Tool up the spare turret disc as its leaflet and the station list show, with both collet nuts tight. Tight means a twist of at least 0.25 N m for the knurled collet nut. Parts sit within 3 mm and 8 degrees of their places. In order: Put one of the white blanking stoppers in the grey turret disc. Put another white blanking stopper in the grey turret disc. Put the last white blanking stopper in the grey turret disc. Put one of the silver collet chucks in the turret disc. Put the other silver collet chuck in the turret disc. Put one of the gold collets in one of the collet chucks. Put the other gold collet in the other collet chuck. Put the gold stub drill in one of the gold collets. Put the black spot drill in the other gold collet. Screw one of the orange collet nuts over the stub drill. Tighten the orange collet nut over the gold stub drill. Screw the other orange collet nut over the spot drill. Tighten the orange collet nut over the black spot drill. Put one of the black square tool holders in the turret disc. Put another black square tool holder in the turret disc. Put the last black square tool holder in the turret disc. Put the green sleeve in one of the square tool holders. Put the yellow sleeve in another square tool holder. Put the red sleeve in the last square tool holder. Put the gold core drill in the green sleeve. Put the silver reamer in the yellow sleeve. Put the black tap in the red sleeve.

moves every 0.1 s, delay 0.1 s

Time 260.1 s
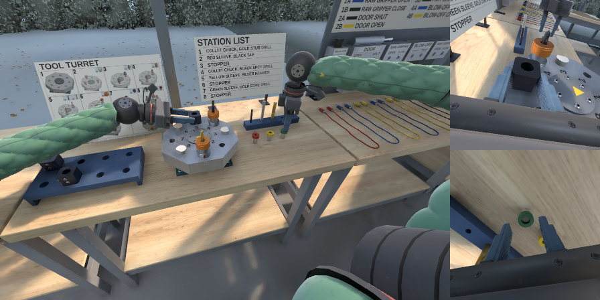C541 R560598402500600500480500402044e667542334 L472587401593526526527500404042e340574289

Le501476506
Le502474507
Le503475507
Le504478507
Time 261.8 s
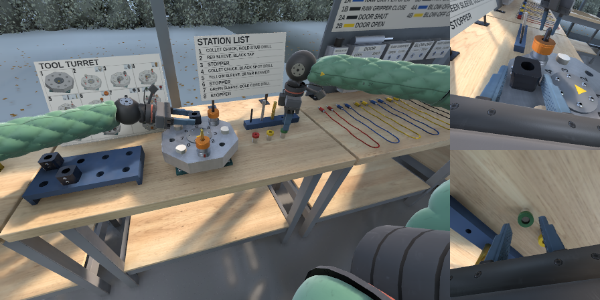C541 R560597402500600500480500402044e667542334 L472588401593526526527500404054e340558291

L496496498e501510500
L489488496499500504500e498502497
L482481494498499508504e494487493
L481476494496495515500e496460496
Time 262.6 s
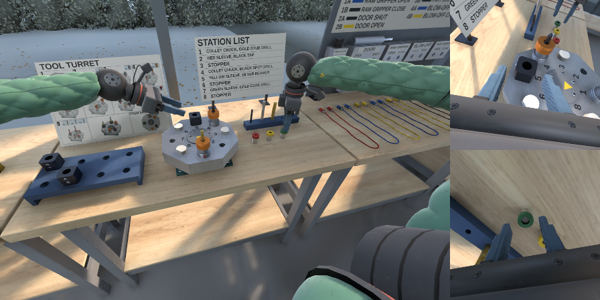C541 R560598402500600500480500402044e667542334 L462576398577554533540499408058e337536286

L463479477487481522500e503444481
L455488469485478522500e500457478
L451496463483477522500
L452500460481478521500
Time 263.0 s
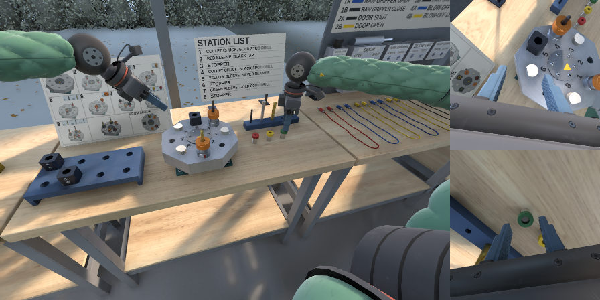C541 R560598402500600500480500402044e667542335 L447569389546580539564500423058e337510276

L453501458478478520500e512457486
L454502457477478518500e513463489
L454502455475478516500e512470491
L454501454476478513500e508479491
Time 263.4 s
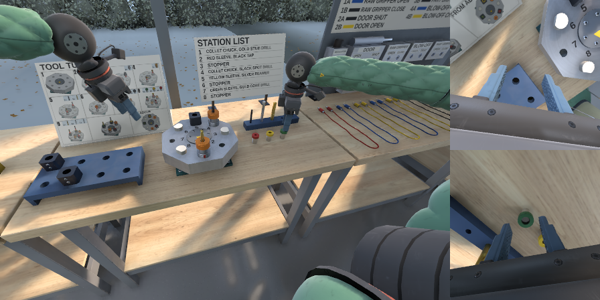C541 R560598403500600500480500402044e667542335 L428570373513597521585500447058e340493267

L455500455482477508500e498487482
L457500457489478504500e488495472
L458500458494478501500e482501463
L460501460497478500500e481505460
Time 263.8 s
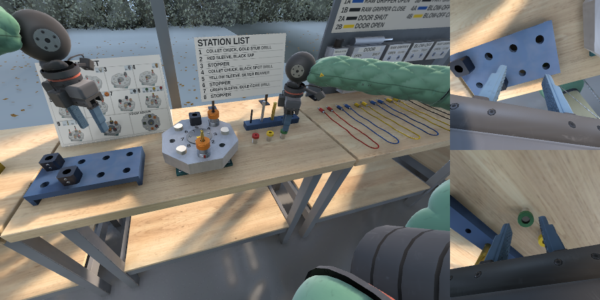C541 R560598403500600500480500402044e667542335 L410570355500600502597500477058e338486256

L460505461499477500500e479509457
L463512464499478500500
L473525474499479500500e479528479
L483534484499481500500e483531495
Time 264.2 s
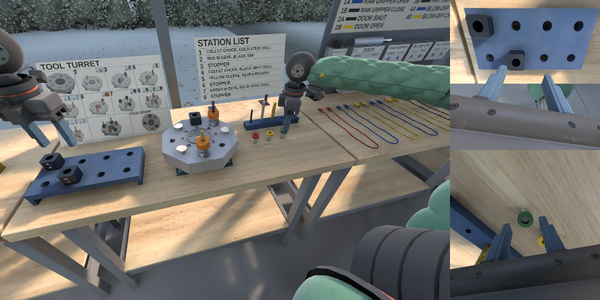C541 R560598403500600500480500402044e667542335 L395574341500600500600500508058e330489238

L493534493500486500500e491522506
L498526497500491500500
L501518498500495500500e497512510
L501512498e496514508
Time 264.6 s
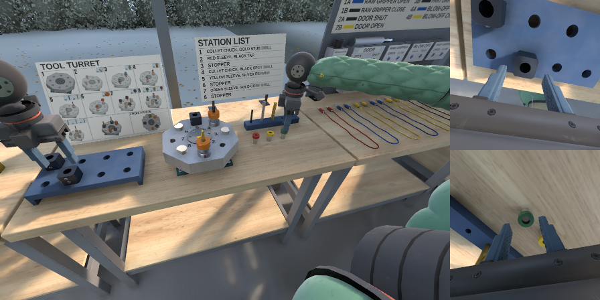C541 R560598403500600500480500402044e667542335 L392587338500600500597500526058e325498235

L500506498
L499502499
hold
hold
L500504499
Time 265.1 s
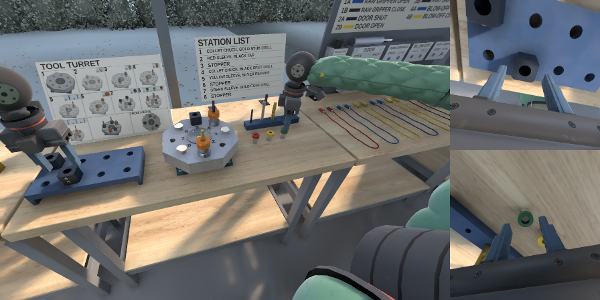C541 R560598403500600500480500402044e667542335 L392589338500600500596500527058e324501237

L499510499
L499517499
L499519499
L500514498
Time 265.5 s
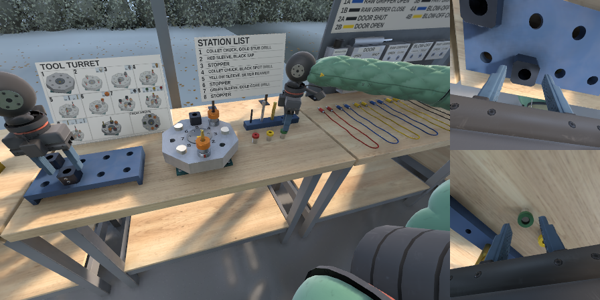C541 R560598403500600500480500402044e667542335 L392593338500600500596500527058e324503238

L500505498
hold
hold
L500499499501500500460
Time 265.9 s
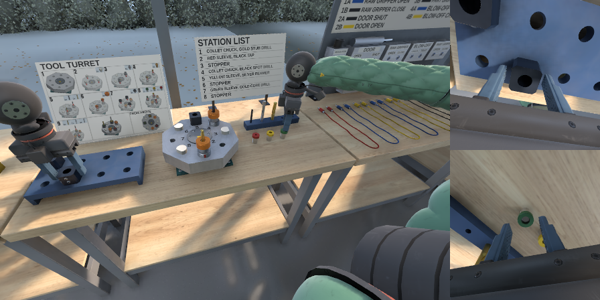C541 R560598403500600500480500402044e667542335 L392597338500600500596500527058e323504239

L499499499500500500460
L499499499500500500460
L500499499500500500460
L500499499500500500490
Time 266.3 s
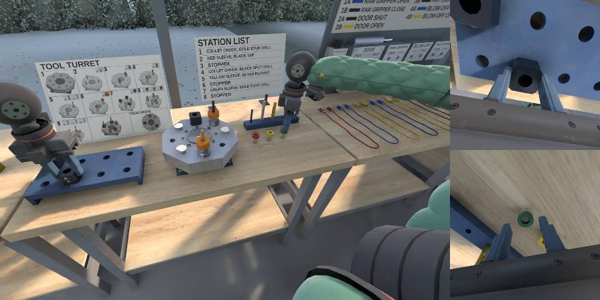C541 R560598403500600500480500402044e667542335 L392597338500600500596500527042e323505239

L500499499500500500490
L500499499500500500490
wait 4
L499490499
L499480499e503492500
L500470499e504488498
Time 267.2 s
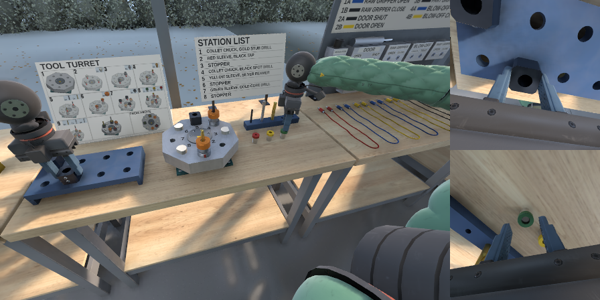C541 R560598403500600500480500402044e667542335 L392595338500600500596500527042e323504238

L503464499e505486499
L514460503500497500500e510482508
L529460507500494500500e516477520
L541463510500492500500e522473530
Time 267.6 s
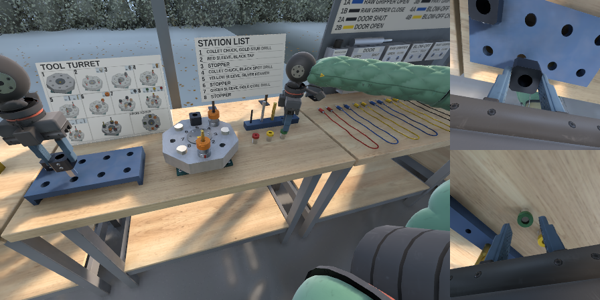C541 R560598403500600500480500402044e667542335 L396582339501600500596499530042e325499237

L546469512500491500500e525473534
L550471513501489500500e528473536
L549474512501489500500e529475536
L550475512500489500500e531475537
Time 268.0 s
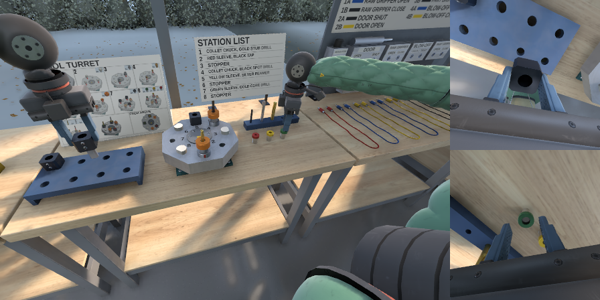C541 R560598403500600500480500402044e667542335 L415570344500600500591500542042e335487248

L550477512500490499500e534476537
L552479512500490499500e536478536
L552480513501489500500e539479536
L552482513501489500500e540480536
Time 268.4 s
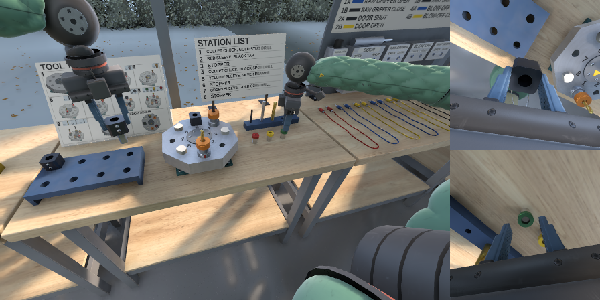C541 R560598403500600500480500402044e667542335 L436561350500600500583500555042e348476261

L553483513501489500500e542481536
L554486513500488499500e544483536
L553489513500488499500e546486535
L553492514500489500500e547489534
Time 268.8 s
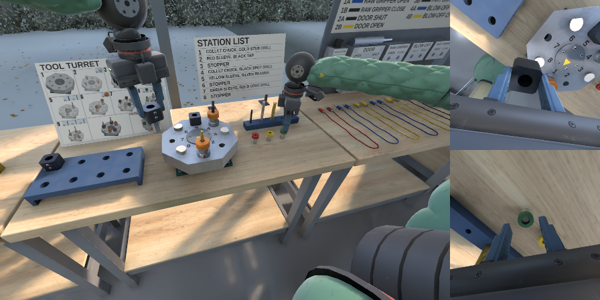C541 R560598402500600500480500402044e666542335 L458556356500600500573500568042e364467274

L555495514501489500500e550491535
L555501514501489500500e551494535
L553507513501489499500e550497534
L549517511500489500500e548503535
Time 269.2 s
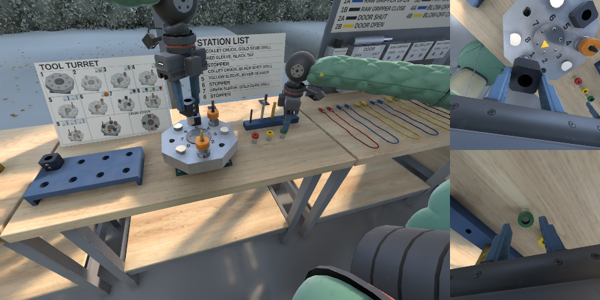C541 R560598402500600500480500402044e666542335 L481556362500600500561500579042e384461286

L544525510500490500500e545508535
L533534508500493500500e538513533
L521538505501496499500e527516528
L509533502501498499500e516516522
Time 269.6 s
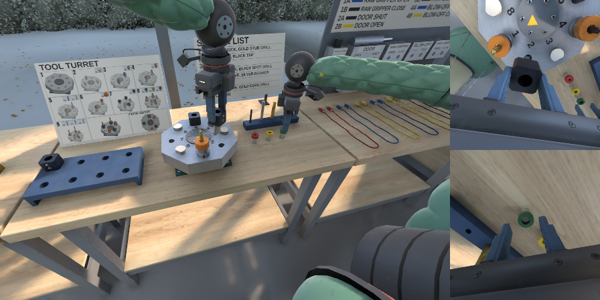C541 R559598402500600500480500402044e666541335 L497568367500600499551501586042e401462298

L503523499e510513516
L499510498
L499502498
hold
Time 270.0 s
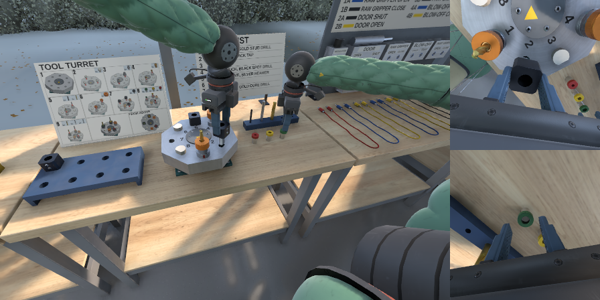C541 R559598402500600500480500402044e666541335 L499577367500600500550500587042e405465302

hold
hold
L499499499500499500500
L499500499
L500501499
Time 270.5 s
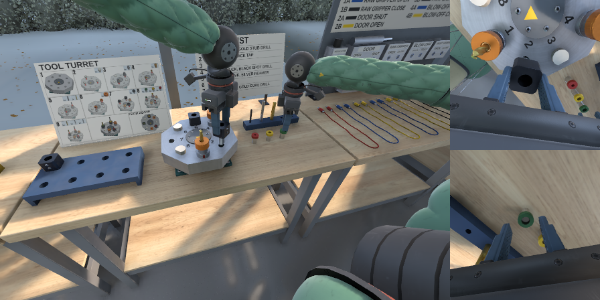C541 R559598402500600500480500402044e666541335 L499578367500600500550500587042e405466303

L500502499
L500502498
L499502498
L499502499
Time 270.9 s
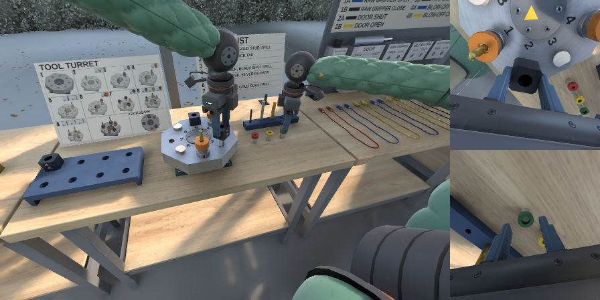C541 R559598402500600500480500402044e666541335 L499580367500600500549500587042e405466303

L499503499
L499503499
L499503499
L499503499
